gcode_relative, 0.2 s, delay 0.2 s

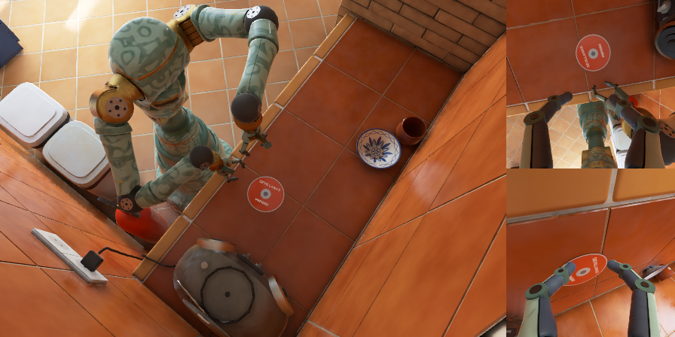R 387 -65 50, 43 35 -83, -8 93 35, 32, tips 0 -21 97, 0 22 97. L 427 -33 236, 18 -6 -98, -23 -97 2, 36, tips 0 24 96, 0 -23 97. Camera 648 -319 1093, -21 26 -94, 80 60 -1

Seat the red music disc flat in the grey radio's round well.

T1 G91 G1 X-14.9 Y-9.7 Z5.0 A7.2 B2.4 C2.4 S31.2
T2 G91 G1 X18.1 Y-6.8 Z-44.0 A-0.5 B-3.0 C-3.9 S37.1
